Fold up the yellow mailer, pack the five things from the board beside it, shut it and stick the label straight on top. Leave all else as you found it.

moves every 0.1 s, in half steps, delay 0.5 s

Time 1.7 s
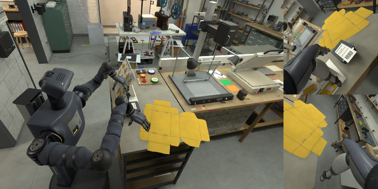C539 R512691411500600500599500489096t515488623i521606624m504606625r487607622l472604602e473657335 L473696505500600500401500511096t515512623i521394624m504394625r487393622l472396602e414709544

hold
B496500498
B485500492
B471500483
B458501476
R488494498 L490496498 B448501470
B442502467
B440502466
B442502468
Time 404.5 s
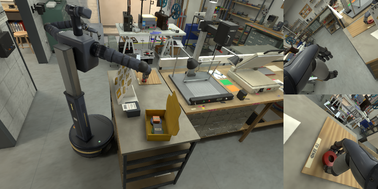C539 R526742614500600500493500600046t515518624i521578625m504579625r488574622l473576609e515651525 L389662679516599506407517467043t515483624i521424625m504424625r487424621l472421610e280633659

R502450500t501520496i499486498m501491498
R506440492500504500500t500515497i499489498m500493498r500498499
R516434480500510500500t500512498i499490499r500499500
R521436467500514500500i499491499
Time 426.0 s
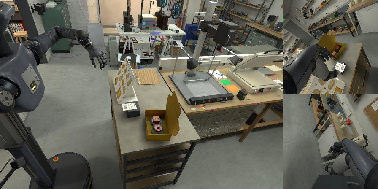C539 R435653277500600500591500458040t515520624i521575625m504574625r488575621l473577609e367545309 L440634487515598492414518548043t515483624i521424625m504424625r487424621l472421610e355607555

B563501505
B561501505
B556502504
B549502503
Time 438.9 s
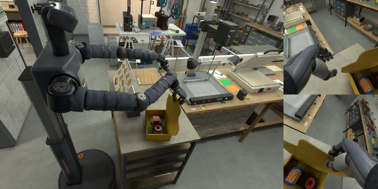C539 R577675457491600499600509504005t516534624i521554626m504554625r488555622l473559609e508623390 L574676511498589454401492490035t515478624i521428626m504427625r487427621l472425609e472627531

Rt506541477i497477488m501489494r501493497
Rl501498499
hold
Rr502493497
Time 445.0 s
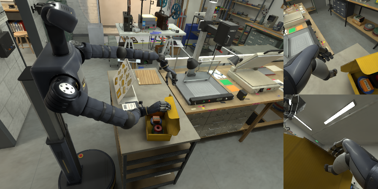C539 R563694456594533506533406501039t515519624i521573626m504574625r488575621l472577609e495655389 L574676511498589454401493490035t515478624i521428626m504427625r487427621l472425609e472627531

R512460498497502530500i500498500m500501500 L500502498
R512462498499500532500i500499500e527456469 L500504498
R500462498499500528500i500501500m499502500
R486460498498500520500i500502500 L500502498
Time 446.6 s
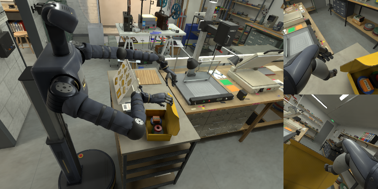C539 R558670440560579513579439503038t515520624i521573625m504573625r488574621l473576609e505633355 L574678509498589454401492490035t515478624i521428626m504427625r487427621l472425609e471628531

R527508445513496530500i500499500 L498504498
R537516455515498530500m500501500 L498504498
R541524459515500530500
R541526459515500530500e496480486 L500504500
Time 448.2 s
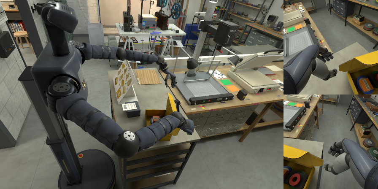C539 R578681405494589546600507500036t515522624i521572625m504573625r488573621l473575609e498619330 L573681508498589454401492490035t515478624i521428626m504427625r487427621l472425609e471629531

R502506504 L502506496
R504512508500498502500 L502514492500502500500
R504522512 L506524488
R506530516500496502500 L508530486500504502500
R504534518500496502500 L508532480
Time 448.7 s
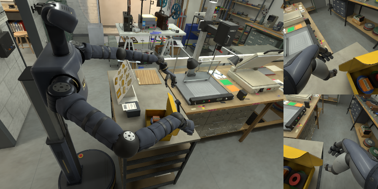C539 R578681405494589545600507500036t515522624i521572625m504573625r488573621l473575609e498619330 L573681508498589454401492490035t515478624i521428626m504427625r487427621l472425609e471629531

R504532518500496502500t500501500m500499500r500499500l500498500 L506532480500502502500t500501500i500502499m500499500r500502500l500501500
R500532516t500505499i500498500m500498499e508508520 L502532482500502502500t500496500i500504499m500501500
R498530516500498500500t500503500i500497500m500497500r500497500l500497500 L500530484t500498501i500502500m500503501r500502500l500503500
R496530514t500507499i500497500m500498500 L498530486t500493499i500504500m500502500r500502500
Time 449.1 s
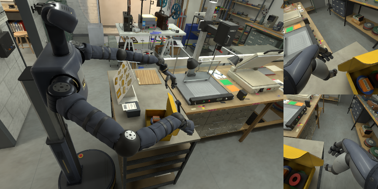C539 R579684407492589545600508501036t515522624i521572625m504573625r488573621l473575609e500621333 L574684507497589454401492491035t515478624i521428626m504427625r487427621l472425609e473631527

R496530514t501516496i500492498m500495499r500497500l500498500 L498530486t501482496i500510498m500505499r500503500l500503500
R498524512t500503500i500498500m500499500 L500524490t500497500i500502500m500502500
R498516510t501508498i500494499m500496499l500499500 L502516492t500505501i500497500
R498508504t499490502i500503501m500501500 L500508494
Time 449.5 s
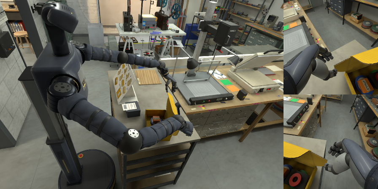C539 R580691410490589545599509504032t515524624i521571625m504571625r488572621l473574609e501624338 L575691502494589454401490493032t515477624i521431625m504428625r487428621l472426609e475634522

Rt499492502m500501501
hold
Li500500501
hold
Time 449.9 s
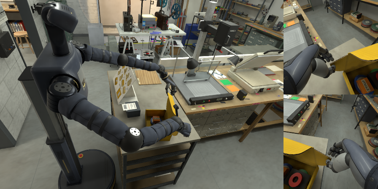C539 R579697414490589545599509504018t516534623i521565625m504568625r488569621l473571609e502627341 L575697499495589454401490493022t515470624i521434625m504431625r487431621l472429610e476636519

hold
L500500502
L500498502
hold
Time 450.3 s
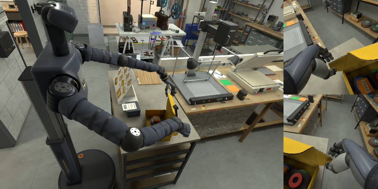C539 R579698414490589545599509504027t515526624i521568625m504569626r488569621l473571609e502627341 L575698499495589454401491493027t515474624i521432625m504431625r487431621l472429610e476636519

hold
hold
Rt500506500i500496500m500494500r500496500l500495500 Lt500496501i500507500m500505500r500504501l500506500
hold
Rt500506500i500496500m500494499r500496500l500495500 Lt500495500i500507500m500506500r500505500l501506500
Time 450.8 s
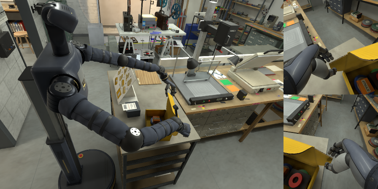C539 R579698414490589545599509504028t515526624i521568625m504569626r488569621l473571609e502627341 L575698500495589454401491493027t515474624i521432626m504431625r487431621l472429610e476636519

Rt500505500i500496500m500494499r500496500l500495500 Lt500494500i500507500m500506500r500506500l501506500
Rt500505500i500496500m500494500r500496500l500495500 Lt500494500i500507500m500506500r500506500l500506500
Rt500505500i500496500r500496500l500495500 Lt500495500i500507500m500506500r500505500l500506500
Rt500505500i500495500m500495500r500496500l500495500 Lt500494499i500506499m500506499r500506500l500506500
Rt500505500i500495500m500495500r500495500l500495500 Lt500494500m500506500r500506500l500506500
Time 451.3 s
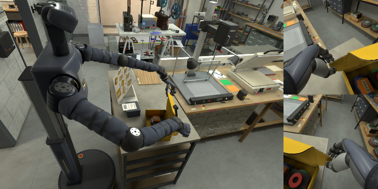C539 R579698414490589545599509504017t515531625i521564625m504563626r488565621l473566609e502627341 L575698499495589454401491493017t515470625i521439626m504436626r487436622l472435610e476636519

Rt500505500i500495500m500495500r500495500l500495500 Li500503499m500505500r500506500
Rt500501500i500495500m500499500r500495500l500495500 Lt501491497i500507498m500501499r500507500l500505499
Rt500500499i500495500r500495500 Lt502481491i499513495m501503497
Rt501509497i500498499m500496498r500493500l500495500 Lt503473486i498517492m501506495l500503500
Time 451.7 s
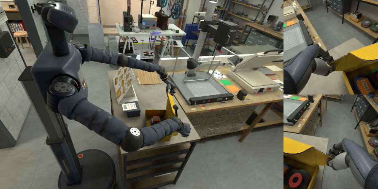C539 R579698414490589545599509504006t515537625i521559625m504556626r488560621l473560609e502627341 L575698499495589454401491493003t515464625i521447626m504444625r487443622l472443610e476636519

Rt502520492i499494496m500494497 Lm501506496
Rt503530487i499489494m501492496 Lt503474488i497518492m500507497r500501499
Rt504530486i499487494m501491495
Rt504528487m501490495 L498498500500502500500t502475489
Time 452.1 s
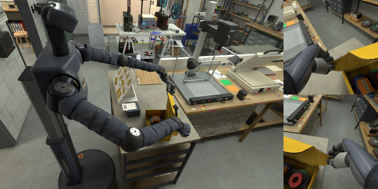C539 R579698414490589545599509504001t515538625i521553626m504554626r488552622l473553609e502627341 L575698499495589454401490493000t516461624i522448626m504447625r487451622l472450609e476636519

Ri499486494m500489495
Rt503526488
hold
hold
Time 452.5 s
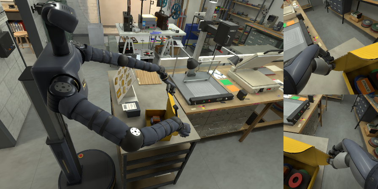C539 R579698414490589545599509504000t515542624i521554625m504555626r488548622l473550610e502627341 L575698499495589454401491493000t515460624i520448626m504447625r487453621l472451609e476636519

R498498500500504500500 L498500502502494500500
R494498500498510500500 L496500502502490500500
R492498500498516500500 L490498502502486500500e483494536
R490498500498520500500 L486498502502482500500
R488498500498522500500 L486498500502478500500
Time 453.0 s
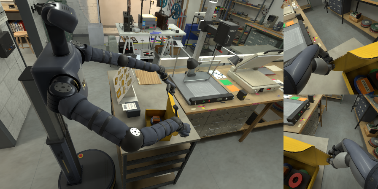C539 R579698414490589545599509504000t515542624i522554625m503554626r488548622l473550609e502627341 L575698499494589454401491494000t515460624i519448626m504447625r487453621l472451609e476636518

R486498500498524500500 L486498498502474500500
R486498502498526500500m502488494 L486498498502474500500
R486498504498526500500 L484498496502474500500
R486498504498526500500e504500506 L486498496502474502500
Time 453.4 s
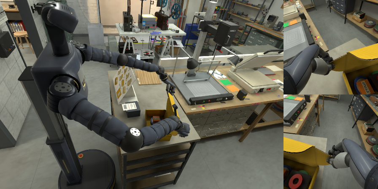C539 R578698414494589545599509496000t515542624i522554625m503554626r488548622l473550609e502626340 L574698499498589455401491486000t515460624i519448626m503447625r487453621l472451609e472636525

R486496504498526500500 L486498494502476502500e496488512
R488496506498524500500 L486498492502476500500t506475488m501509495
R488496508498524502500t505527488m502486493 L486498490502474500500
R486496510498526502500 L488498488502474502500
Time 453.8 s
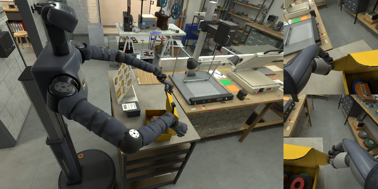C539 R576697414502590544597509478000t514541624i522553625m503555626r488548622l473550609e501628339 L572697499507590457406492468000t514460624i519449626m503446625r487453621l472451609e469633532

R486496510498526500500 L488498486500476502500
R486498512498524500500 L488498484500476500500
R484498514498524500500 L488498484502474500500
R486498514498524500500t507526488m500484492 L490496484502474500500
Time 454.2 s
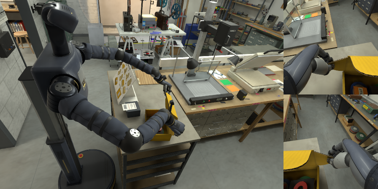C539 R574697414510591541591508460000t513542624i522552625m503556627r488548622l473550609e502628341 L569697499515591461414492450000t513460624i519449626m503445625r487453621l472451609e467632534

R488498514498524500500 L490496482500476500500t507476489m501511495
R488498514498522500500 L492498480500478500500
R490498512500520502500 L492498482502480502500e514500484
R492498510500516502500 L494498484502484502500
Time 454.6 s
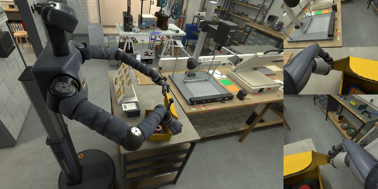C539 R572697415518592536582507443000t513542624i522553625m505557627r488548622l473550609e503630346 L567697498521592466425493435000t513459623i519449626m503445625r487453621l472451609e467633534

R494498508500512500500e507498522 L496498488500488500500
R498500506500508500500 L498498490
R498500504
L498500494
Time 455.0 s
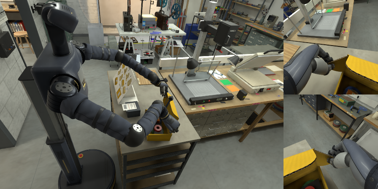C539 R569697417524592531570505429000t514542624i522553625m501555626r488548622l473550609e504632351 L565697496527592472438495422000t514459623i519448626m503446625r487453621l472451609e469634531

hold
R498500502502498500500t505520492i498490496m503488494 Lt505482493i500515494m501507497
R494500502510496498500t501507498i499496499m501496499 L496500490490504498500t502494498i500505498m500502499
R490500502518492496500t500499500i501501500m500501500r500501500l500501500 L492502486482508494500t500501500i500499500m500499500r500499500l500499500
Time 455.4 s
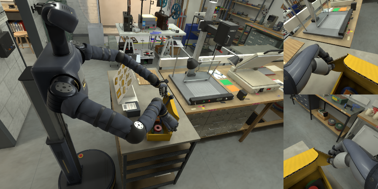C539 R569696418526592528564505424000t514542624i522553625m501555626r488548622l473550609e505632354 L565697495530592475444495417000t514460623i519448626m503446625r487453621l472451609e470634530

R488502506514486498500t500498500i501502500m499502500r500503500l500503500 L490502484484514496500t500502500i501498500m500498500r500497500l500497500
R488502510506482500500t500501500i501499500m500500499r500501500l500501500 L492500482492518498500t501500500i500501500m500499500r500499500l500499500
R492500512502480500500t500499500i500499499m500501500r500501500l500501500 L494500482498522500500t500501500i500501500m500499500r500498500l500498500
R492500512500478500500t500496500i500501499m500504500r500504500l500504500 L496500482500524500500t500504500i500499499m500496500r500495500l500495500
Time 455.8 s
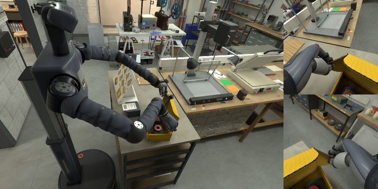C539 R569696419526592530565506424000t514542624i521554625m502555626r488548622l473550609e505632352 L565697494530592474444495418000t514460624i519448626m503446625r487453621l472451609e469634530

R492500512500476500500t501488499i500509498m501510499r500514501l500512500 L496500484498526500500t500509500i500490498m500491499r500489500l500487500
R492498512500474500500t501495500i499503499m502502500r500508500l500507500 L496500482498526502500t501502501i501493498m501498500r500492500l500493500
R494498512500474500500t501491500i499509499m502506500r500509500l500509500e500488486 L496500484500526502500t501507500i502485496m501494500r500488501l500489500
R496500510500472500500i499506499r500507500l500508500 L496498486500528500500t501504500i502492496m501498500r500493501l500494500e498488508
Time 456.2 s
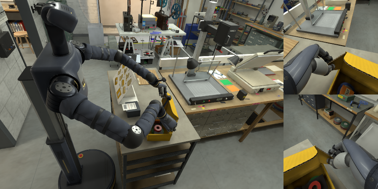C539 R566696420524589540573511432002t514540625i522558626m501556626r488550621l473552609e503633347 L563696492529589464436490424003t514461624i519443627m503444625r487451621l472449609e466635534

R498500508500472500500t500494500i499507499m501506499r500509500l500508500 L498498488498530500500t500507500i503491497m500494500r500492500l500492500
R498498508500472500500i500504500l500506500 L500498490498530500500i503497498m500496500l500495500
R500500506500472500500t500498500 L502498490498528500500i502501500m500496500
R502502504500472500500i501499501 L504498492500528500500i502505501m500499500
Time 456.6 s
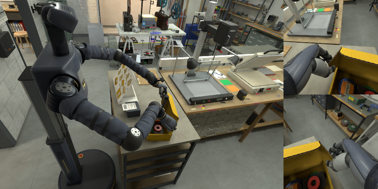C539 R564696423516589544585511448019t515532624i521567625m503563626r488560622l473562610e502631344 L561697489520589459422490439017t515467624i519432625m504438625r487440621l472438609e465634536

R504502504500472500500i501498501 L506498492500528498500t500501500i501507501
R504502504500476500500i501497501 L506498492498526500500i501508501
R502502504500480500500i501497500 L504500494498520500500i500508501
R502500504500484500500i501498500 L502500494500516500500i500508501
